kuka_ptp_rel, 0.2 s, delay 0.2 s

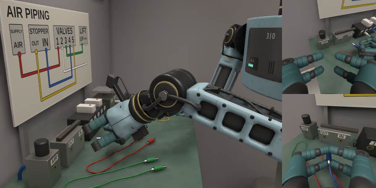R joints 15 1 -39 99 -29 -55 132, 593 -12 72, 91 10 -40, 11 -99 -1, 0, tips 19 -4 110, 19 6 110, -19 10 110, -19 -9 110. L joints 37 50 -35 106 63 -51 88, 599 172 152, 65 -50 -58, -61 -79 1, 22, tips 19 19 109, 19 -19 109, -19 -19 109, -19 19 109. Torso joints 706. Base. Camera 561 695 380, -11 -96 -25, -99 11 0

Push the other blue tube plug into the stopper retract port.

R: PTP_REL {A1 4.34, A2 -0.43, A3 -1.34, A4 -6.05, A5 -1.14, A6 -3.41, A7 6.29}
L: PTP_REL {A1 0.00, A2 0.02, A3 0.01, A4 0.05, A5 -0.01, A6 -0.02, A7 0.04}
L: GRIP(21.9)
